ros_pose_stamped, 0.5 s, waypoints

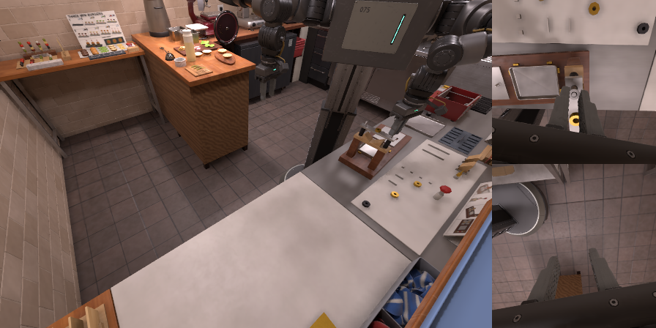R 432 -350 1182, 0 0 -100, 89 -45 0, 42. L 392 166 1100, 0 0 -100, 69 -72 -1, 14. Base. Camera 1214 -164 1580, -66 -24 -71, -34 94 0
right_pose: {position: {x: 0.4316, y: -0.3503, z: 1.1823}, orientation: {x: -0.850, y: -0.526, z: -0.001, w: 0.001}}
right_gripper: {position: 0.0415}
left_pose: {position: {x: 0.3924, y: 0.1658, z: 1.0997}, orientation: {x: -0.929, y: -0.371, z: 0.001, w: 0.003}}
left_gripper: {position: 0.0138}
base: {forward: 0.0000, left: 0.0000, turn_left: 0.000}

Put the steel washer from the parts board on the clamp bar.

right_pose: {position: {x: 0.4318, y: -0.3504, z: 1.1821}, orientation: {x: -0.850, y: -0.526, z: -0.001, w: 0.001}}
left_pose: {position: {x: 0.3928, y: 0.1658, z: 1.0871}, orientation: {x: -0.929, y: -0.371, z: -0.001, w: 0.003}}
left_gripper: {position: 0.0003}
base: {forward: 0.0001, left: 0.0000, turn_left: 0.000}
